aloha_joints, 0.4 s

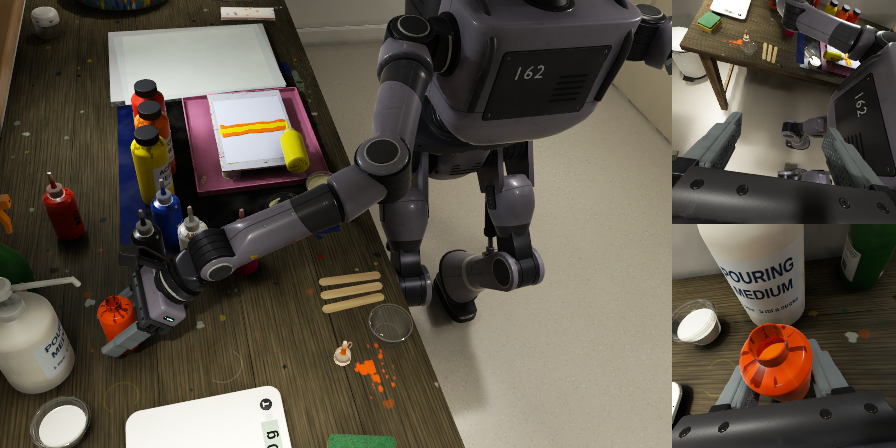R joints 81 21 103 58 86 25 7, 403 -814 35, 9 -79 -61, -99 -11 0, 52. L joints 93 37 -46 101 -55 91 -11, 356 86 367, -12 -73 -68, -99 5 12, 94. Torso joints 255. Camera 929 -669 826, -64 23 -74, 25 96 9
[1.628, 0.651, -0.797, 1.756, -0.955, 1.587, -0.185, 1.00, 1.416, 0.371, 1.805, 1.009, 1.497, 0.435, 0.130, 0.55, 0.255]

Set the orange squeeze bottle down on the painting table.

[1.627, 0.651, -0.797, 1.756, -0.955, 1.586, -0.185, 1.00, 1.478, 0.359, 1.777, 1.049, 1.491, 0.466, 0.088, 0.45, 0.255]
